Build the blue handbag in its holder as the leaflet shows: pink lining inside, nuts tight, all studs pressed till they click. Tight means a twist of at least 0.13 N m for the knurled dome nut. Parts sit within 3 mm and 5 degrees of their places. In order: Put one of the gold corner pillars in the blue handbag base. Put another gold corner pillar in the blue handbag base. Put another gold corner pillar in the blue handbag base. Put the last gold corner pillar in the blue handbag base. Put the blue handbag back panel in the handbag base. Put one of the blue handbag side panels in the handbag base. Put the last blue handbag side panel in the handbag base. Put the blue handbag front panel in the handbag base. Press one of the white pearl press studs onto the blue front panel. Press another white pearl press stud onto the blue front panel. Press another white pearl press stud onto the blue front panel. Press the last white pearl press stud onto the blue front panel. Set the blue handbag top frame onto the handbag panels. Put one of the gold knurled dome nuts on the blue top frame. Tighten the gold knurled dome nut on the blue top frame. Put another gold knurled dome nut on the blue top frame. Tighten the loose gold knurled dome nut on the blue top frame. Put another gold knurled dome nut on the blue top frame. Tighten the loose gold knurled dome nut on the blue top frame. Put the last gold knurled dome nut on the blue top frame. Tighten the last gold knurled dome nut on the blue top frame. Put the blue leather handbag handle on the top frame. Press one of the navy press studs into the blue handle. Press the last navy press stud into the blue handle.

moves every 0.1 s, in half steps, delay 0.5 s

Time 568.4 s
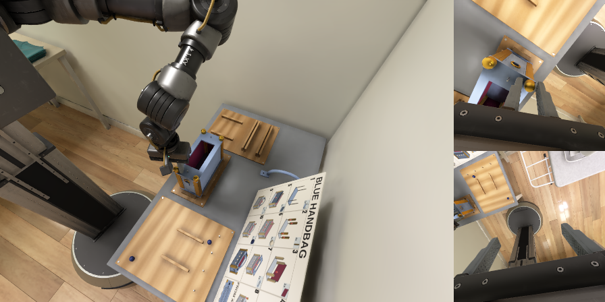C555 R399563248500600500446500416110e361481198 L462655332500600500400500499025e493556375

L498498499500498500500
hold
L500500500
L500500500500510500488
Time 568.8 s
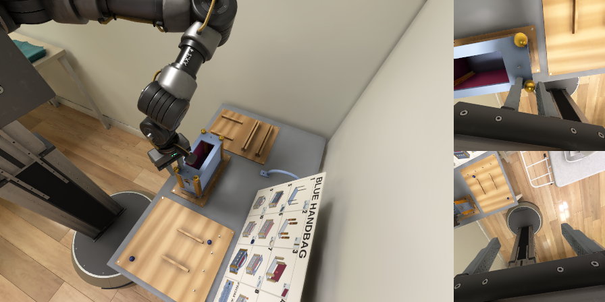C555 R399563248500600500446500416110e361481198 L462655332500600500429500430025e493557376

L500500500500550500500
L500500500500596500500e502490494
L500500500500622500500
L500500500500628500500
L500500500500626500500
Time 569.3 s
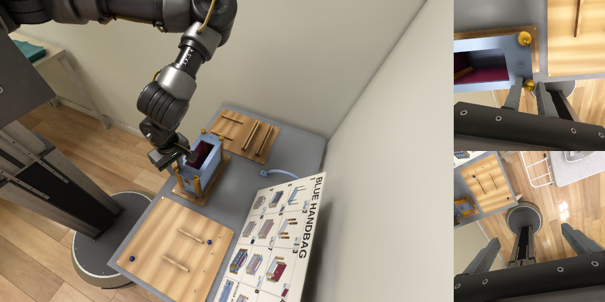C555 R399563248500600500446500416110e361481198 L462655332500600500431500428025e493558376

L500500500498626499500e499494494
L500500500498628499500
L500500500499630497500
L500500500501628498500
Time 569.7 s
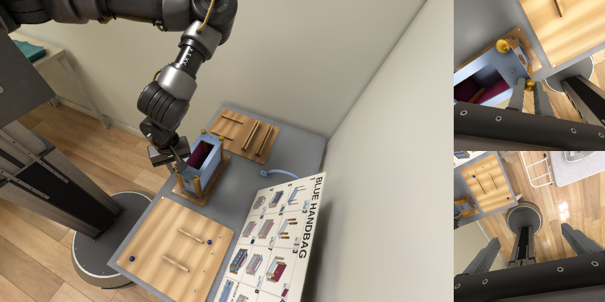C555 R399563248500600500446500416110e361481198 L462655332500600500401500486017e493556375

L500500500500628500500e502490494
L500500500500626500500
L500500500500628500500
L500500500498626499500
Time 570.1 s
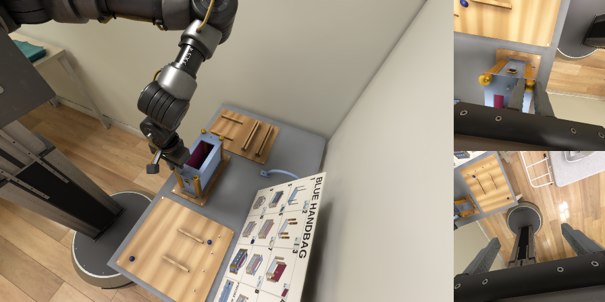C555 R399563248500600500446500416110e361481198 L462655332500600500426500568017e493555375

L500500500498626499500e499494497
L500500500500628500500
L500500500501628498500
L500500500501628498500
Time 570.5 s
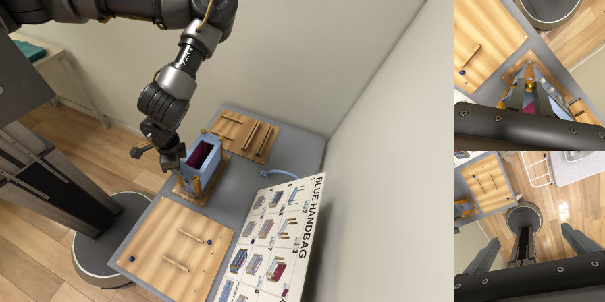C555 R399563248500600500446500416110e361481198 L462655332500600500496500600017e493554374

L500500500500628500500e502492497
L500500500500628500500
L500500500500628500500
L500500500500628500500e502492497
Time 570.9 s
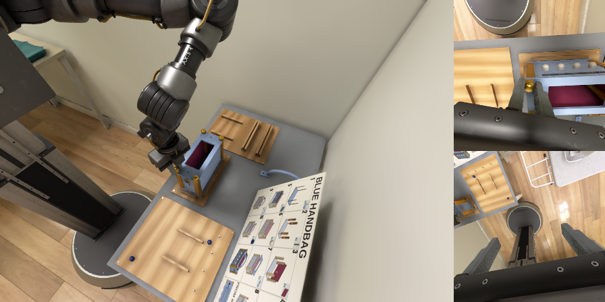C555 R399563248500600500446500416110e361481198 L462655332500600500582500558017e494553373

L500500500500628500500
L500500500500628500500
L500500500500628500500e501496498
L500500500500626500500
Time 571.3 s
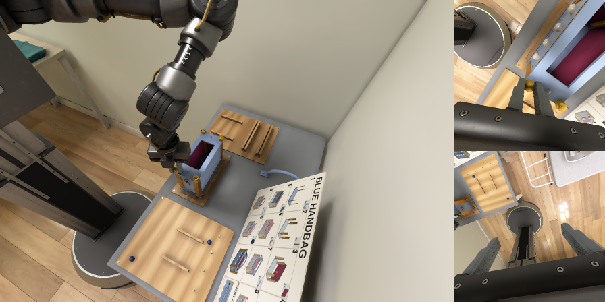C555 R399563248500600500446500416110e361481198 L462655332500600500599500484017e494552372

L500500500500610500515e500494496
L500500500500530500508
L500498500500438500500
L500500500500384500500e501502503
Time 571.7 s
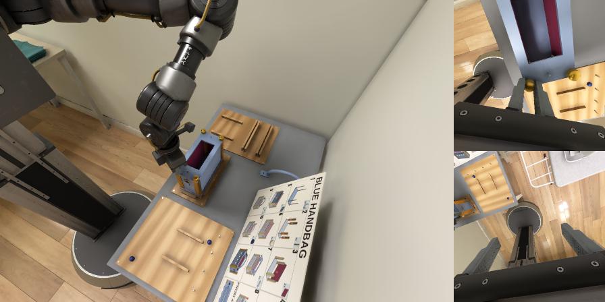C555 R399563248500600500446500416110e361481198 L462655332500600500539500408017e494551371

L500500500500372500500
L500500500500370500500
L500500500500372500500e501504506
L500500500500374500500
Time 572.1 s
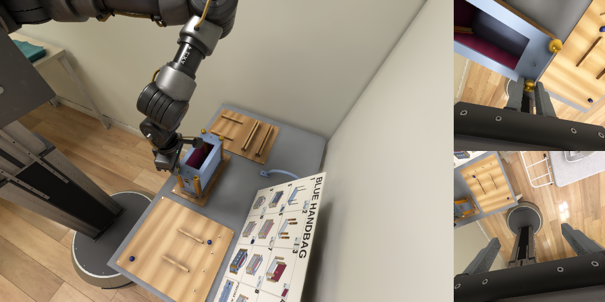C555 R399563248500600500446500416110e361481198 L462655332500600500494500400030e494551371

L500500500500374500500
L500500500500372500500e501504506
L500500500500372500500
L500498500500372500500
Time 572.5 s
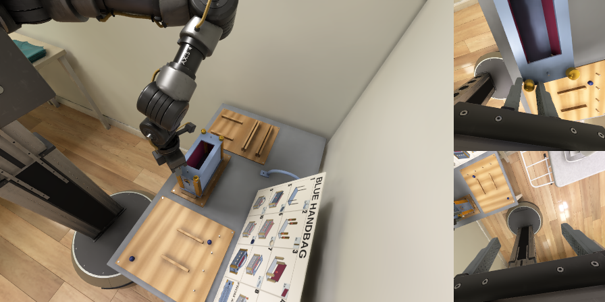C555 R399563248500600500446500416110e361481198 L462655332500600500566500424025e494552372

L500500500500372500500e501502503
L500500500500372500500
L500500500500372500500
L499500502500374500500
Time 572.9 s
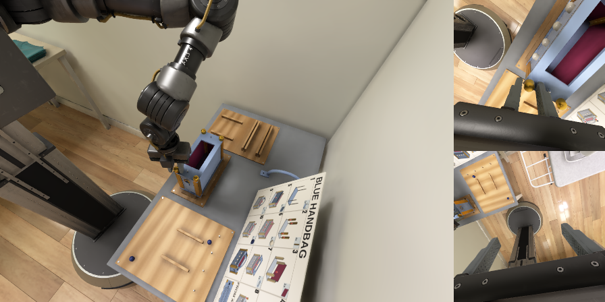C555 R399563248500600500446500416110e361481198 L462655332500600500600500503025e494553373

L500500500500372500500e500502500
L500500500500372500500
L500500500500372500500
L498500499499372502500
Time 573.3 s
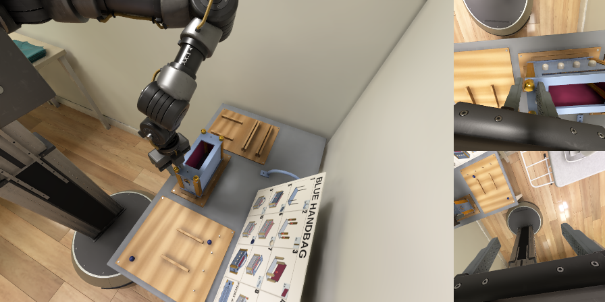C555 R399563248500600500446500416110e361481198 L462655332500600500560500580025e494554373

L500500500499372502500e498504503
L500498500500374500500
L500498500502374501500
L498500499499374502500
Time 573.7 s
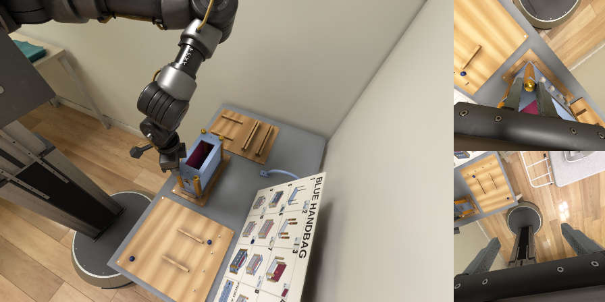C555 R399563248500600500446500416110e361481198 L462655332500600500476500597025e493555374

L500500500500372500500e501504506
L499500502500372500500
L500500500500382500500
L500500500499422502500
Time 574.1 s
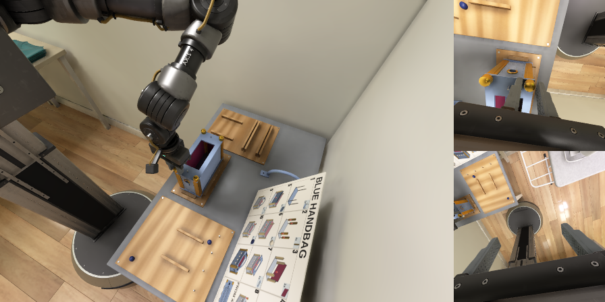C555 R399563248500600500446500416110e361481198 L462655332500600500405500532025e493556375

hold
L500500500500494500500
hold
hold
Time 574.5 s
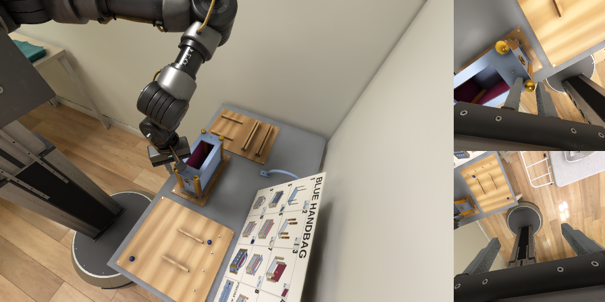C555 R399563248500600500446500416110e361481198 L462655332500600500410500456025e493557375

hold
L500500500500550500488e502490494
L500500500500600500500
L500498500500626500500
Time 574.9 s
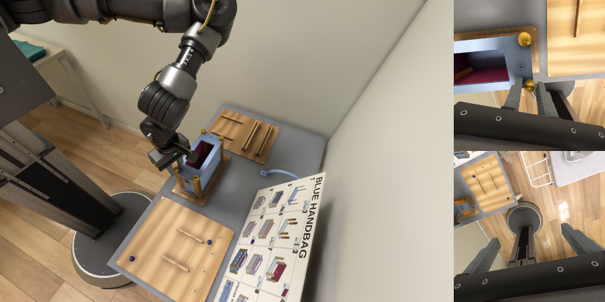C555 R399563248500600500446500416110e361481198 L462655332500600499431500428025e493558377

L499500502500628500500
L500500500501626498500e503492492
L502500501501628498500
L502500501501628498500
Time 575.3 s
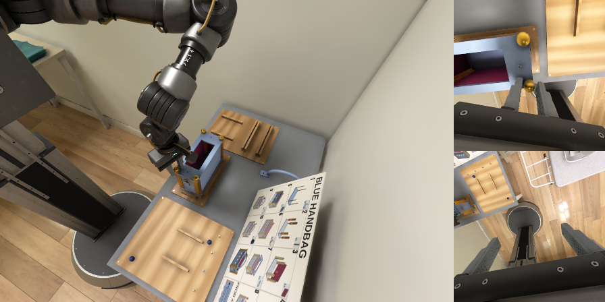C555 R399563248500600500446500416110e361481198 L462655332500600500424500436025e493558376

L502500501500626500500e499496497
L502500501500626500500
L502500501498628499500e501490498
L502500501498626499500
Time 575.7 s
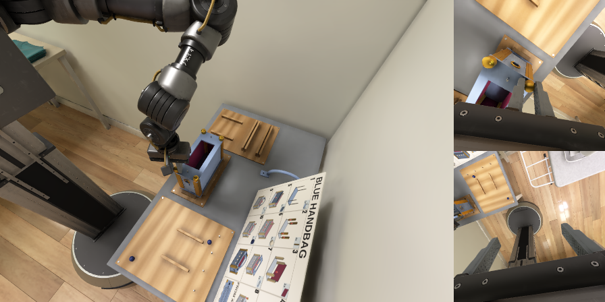C555 R399563248500600500446500416110e361481198 L462655331500600500402500518017e493557375

L502500501499628497500
L502500501501628498500
L500500500501630498500e503492492
L501500498500628500500
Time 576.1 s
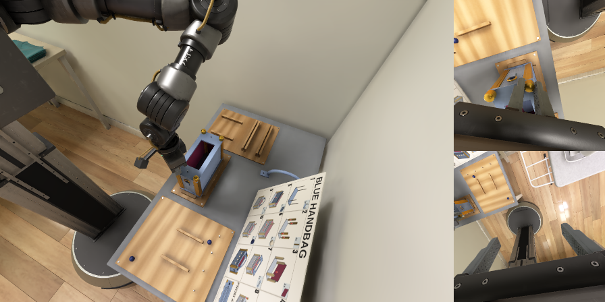C555 R399563248500600500446500416110e361481198 L461655332499600500463500593017e493555374

L501500498500626500500
L501500498500628500500e502492494
L501500498498628499500
L501500498498628499500
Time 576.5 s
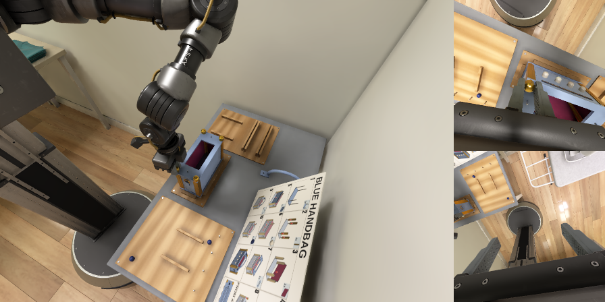C555 R399563248500600500446500416110e361481198 L462655332500600500549500587017e493554373

L501500498500626500500e502492497
L500500500500626500500
L500500500500628500500
L500500500500630500500e500492496
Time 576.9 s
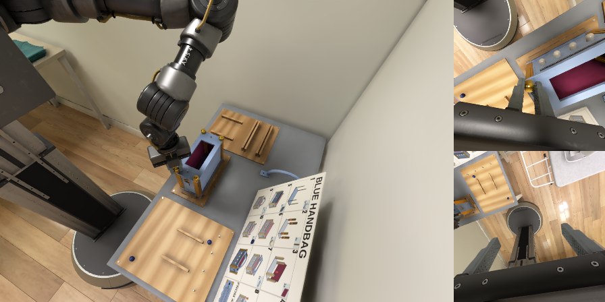C555 R399563248500600500446500416110e361481198 L462655332500600500596500528017e494553373

L498500499500628500500
L498500499500628500500
L498500499500612500514
L500498500500530500508
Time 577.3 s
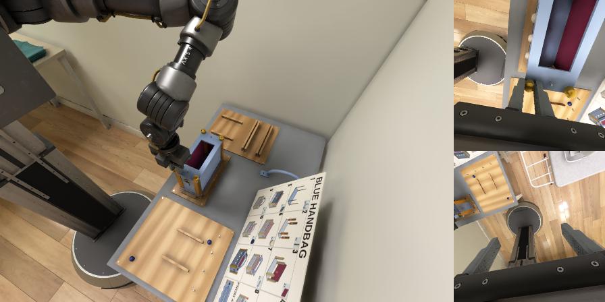C555 R399563248500600500446500416110e361481198 L462655332500600500582500443017e494552372

L500498500500438500500e500498500
L500498500500384500500
L497500501500374500500
L499500502500372500500e500506504
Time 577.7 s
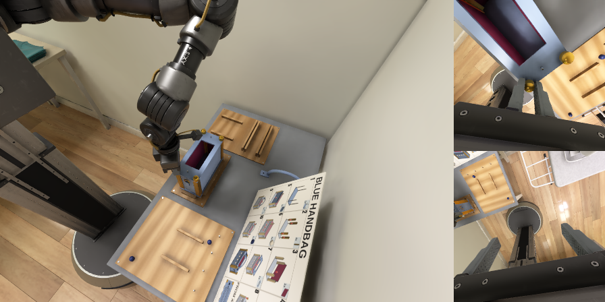C555 R399563248500600500446500416110e361481198 L462655332500600500507500400017e494551371

L500500500500372500500
L501500498500374500500
L500500500500374500500e501504506
L500500500500372500500
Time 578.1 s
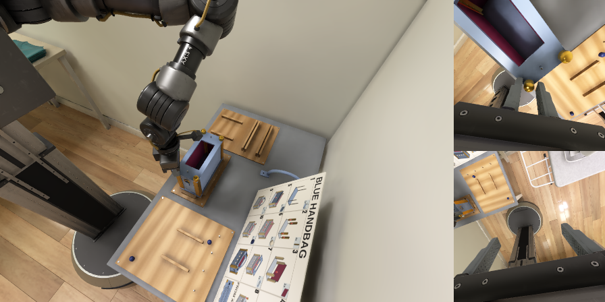C555 R399563248500600500446500416110e361481198 L462655331500600500537500407025e494551371

L500500500500372500500
L500500500500372500500e501504506
L499500502500374500500
L500500500500374500500
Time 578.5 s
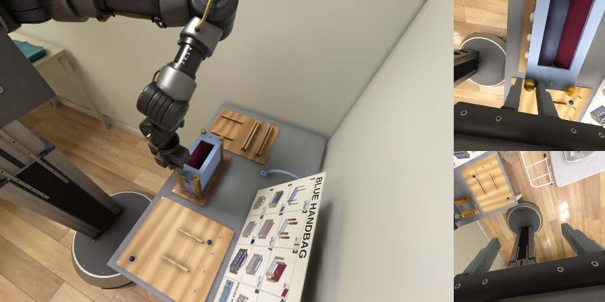C555 R399563248500600500446500416110e361481198 L462655331500600500592500460025e494552372

L500500500500372500500e499504502
L500500500500372500500
L498500499500372500500
L498500499500374500500e500504500
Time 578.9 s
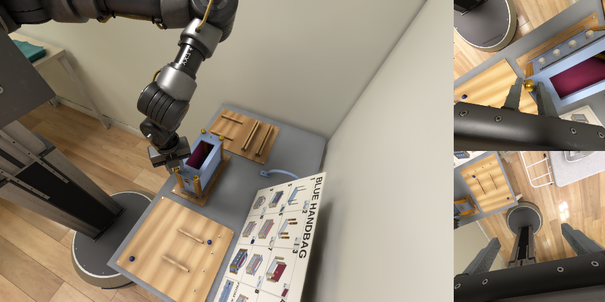C555 R399563248500600500446500416110e361481198 L462655332500600500589500547025e494554373

L500500500500372500500
L500500500500372500500
L500500500500372500500
L500498500500372500500e501502503
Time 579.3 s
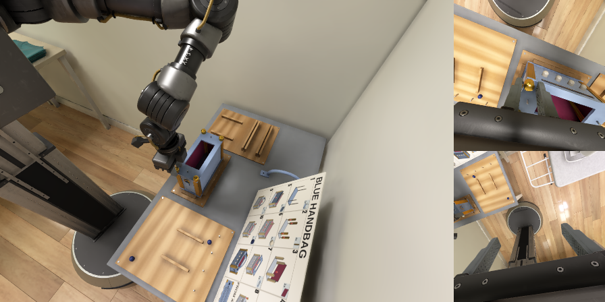C555 R399563248500600500446500416110e361481198 L462655332500600500509500600025e493555374

L499500502499372502500
L500500500499374502500
L500500500500372500500e500504500
L500500500502372501500
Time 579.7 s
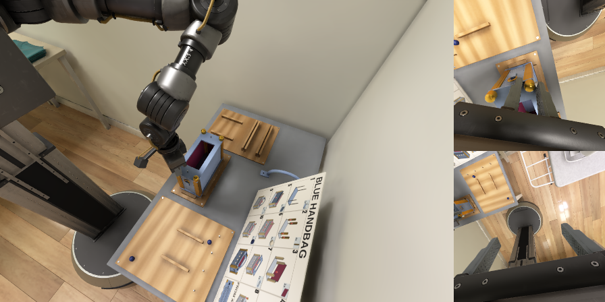C555 R399563248500600500446500416110e361481198 L462655332500600500428500570025e493556375

L500500500499382502500
L500500500499420502500
L500500500500468500500
hold
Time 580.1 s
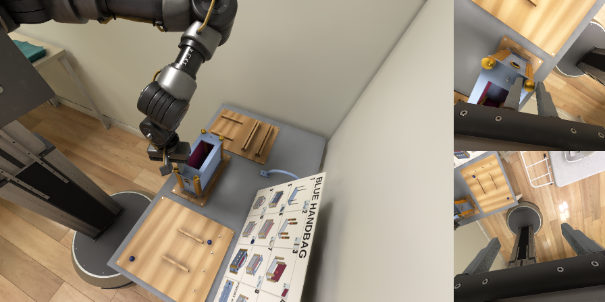C555 R399563248500600500446500416110e361481198 L462655332500600499400500500025e493557376

hold
L500500500500500500500
L500498500500524500481e500492493
L500498500500568500500
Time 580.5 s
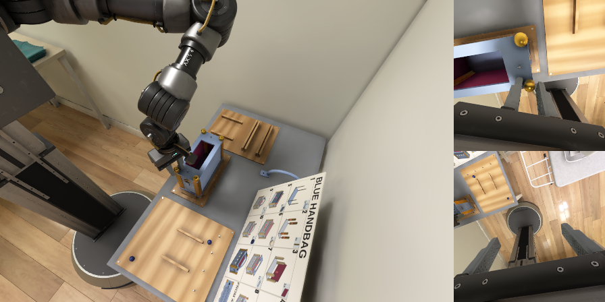C555 R399563248500600500446500416110e361481198 L462655332500600500429500430025e493558377

L500500500500604500500
L499502502500616500500
L499502502500620500500e502492497
L499502502500620500500
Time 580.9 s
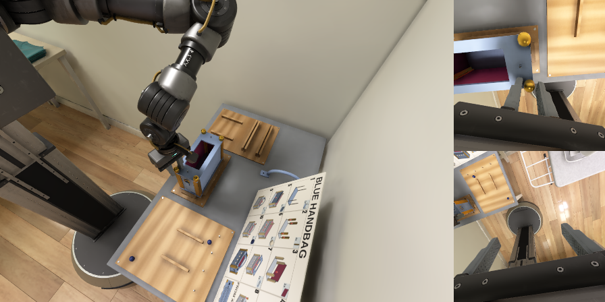C555 R399563248500600500446500416110e361481198 L462655332500600500427500432025e493558376

L502502501501620498500
L502502501499618497500
L502500501498618499500e499492494
L502500501500618500500
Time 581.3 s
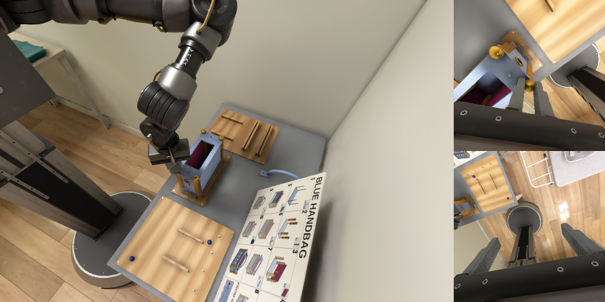C555 R399563248500600500446500416110e361481198 L462655331500600500400500491017e493557376

L502500501501618498500
L502500501499618497500
L502502501498620499500e499494497
L502500501500620500500
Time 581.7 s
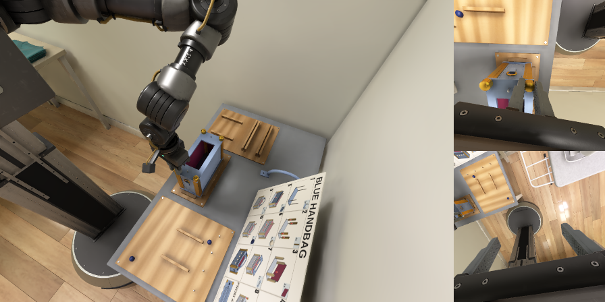C555 R399563248500600500446500416110e361481198 L461655331500600500434500575017e493556375

L503500499500618500500
L503500499501618498500
L501500498498618499500
L501502498498618499500e500494496
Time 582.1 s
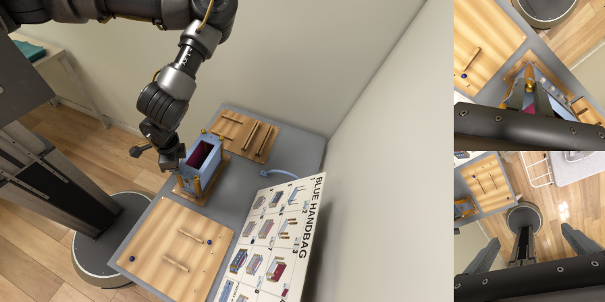C555 R399563248500600500446500416110e361481198 L461655332500600500500500600017e493555374

L501500498498620499500
L500500500501618498500
L500500500500620500500e500492496
L500500500500622500500
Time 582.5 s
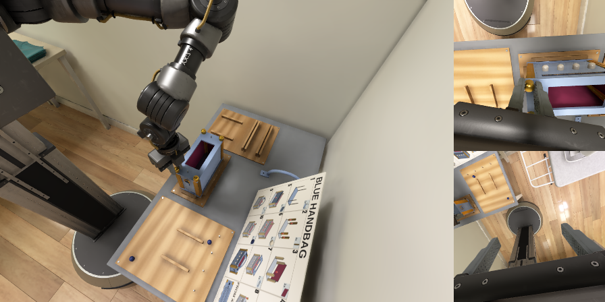C555 R399563248500600500446500416110e361481198 L462655332500600500580500560017e493554373

L500500500500622500500
L502500501500620500500
L502500501500618500500e501494498
L500500500498618499500
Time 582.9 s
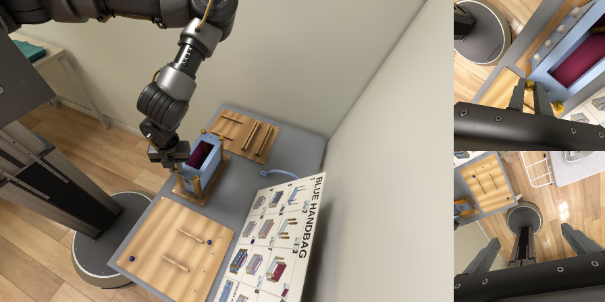C555 R399563248500600500446500416110e361481198 L462655331500600500598500481017e494553372

L498500499498596499500
L500500500500552500500
L500500500
hold
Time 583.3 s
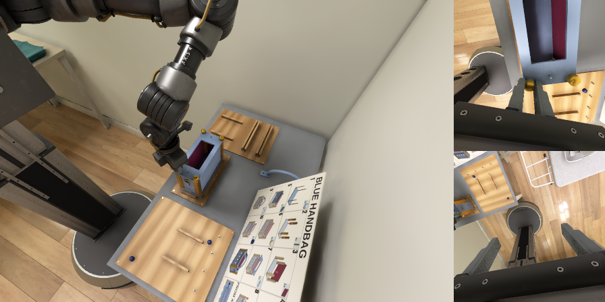C555 R399563248500600500446500416110e361481198 L462655332500600500560500420017e494552372

hold
L500500500500542500500e500494496
L500500500501580498500
L500500500501566498500
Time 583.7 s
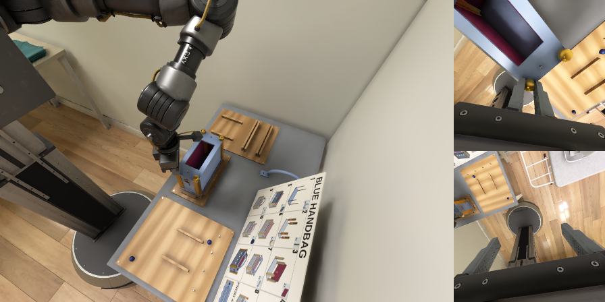C555 R399563248500600500446500416110e361481198 L462655332500600500511500401017e494551372

L500500500500528500500
hold
hold
hold
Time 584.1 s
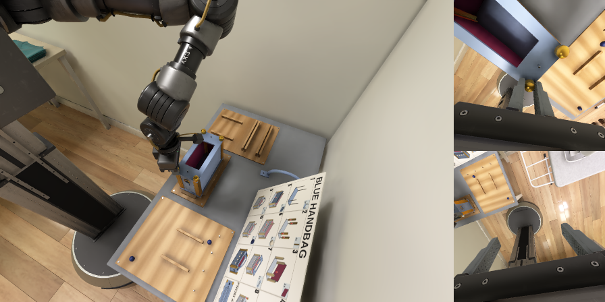C555 R399563248500600500446500416110e361481198 L462655332500600500493500400016e494551371

L500500500500502500514
L500500500500502500508
hold
hold
hold
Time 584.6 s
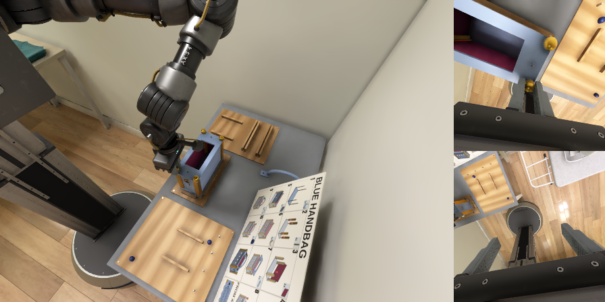C555 R399563248500600500446500416110e361481198 L462655332500600500473500404017e494551371

hold
L500490500500498500500
L500472500
L503452499499480502508
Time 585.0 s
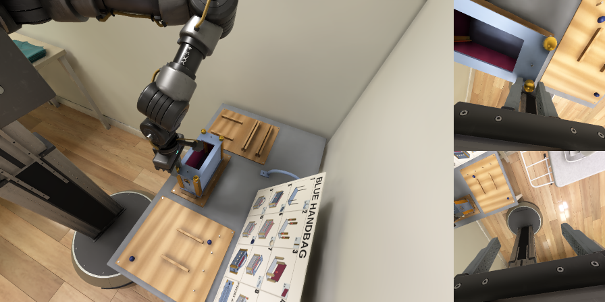C555 R399563248500600500446500416110e361481198 L462655332500600500472500404025e494551371

L507436500497454505500
L534446503495424508500e497454557
L577476506494404510500e493472578
L613502508491394511500
L629514509489390510500
L632516509487390506503
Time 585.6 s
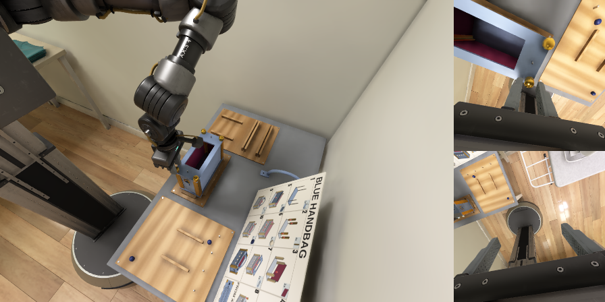C555 R399563248500600500446500416110e361481198 L462650331500600500477500403025e494547372

L634516510487388501500
L634514510487388499500
L636514511488388497500e496520514
L637516512487388494500
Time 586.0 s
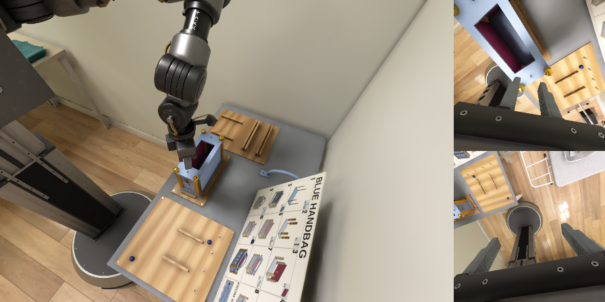C555 R399563248500600500446500416110e361481198 L479644332495600492547495412033e492542390

L640516511489388491500
L638518515490390489500
L638516515491388487500
L627514517494396487504
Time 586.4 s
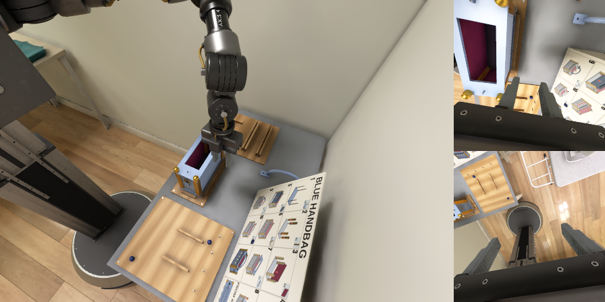C555 R399563248500600500446500416110e361481198 L506647335504598482595491471036e490547398

L610512514499408487500
L586508510500428488500
L561506506501448491500
L533504504502470494500
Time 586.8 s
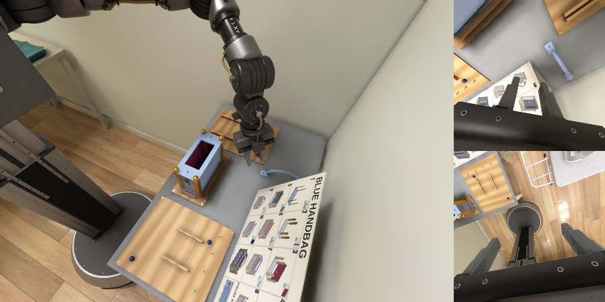C555 R400563248500600500446500416110e361481198 L534650338522596485587487548036e491553392

L512502500
L501500498501498498500
hold
hold
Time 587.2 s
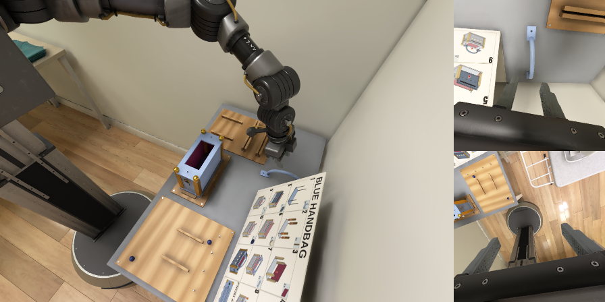C555 R399563248500600500446500416110e361481198 L553652341533594499548485586040e493557380

hold
hold
R500504500e498508499 L500504500e500500496
R500516500e498522499 L500518500e500512496
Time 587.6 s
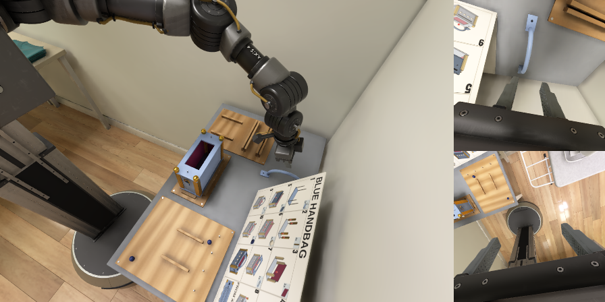C555 R399563248500600500446500416110e361481198 L557653341535594504535483592040e493559375

R500534500e500538500 L500534500e502532497
R500548500e501546498 L498548499e499548497
R500556500e504550498 L500554500e499554497
R500552500e504550498 L500554500e499552497
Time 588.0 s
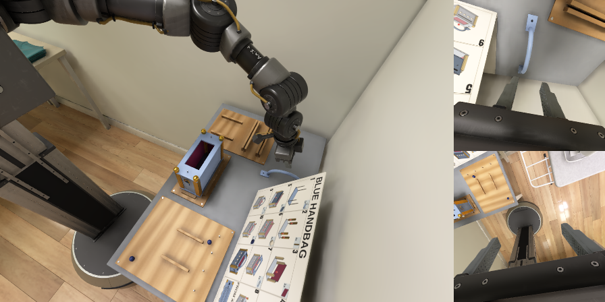C555 R399563248500600500446500416110e361481198 L557653341535594504535483592040e493559375

R500542500e497544501 L500542500e500544500
R499526502e493532503 L500524500e501530503
hold
hold
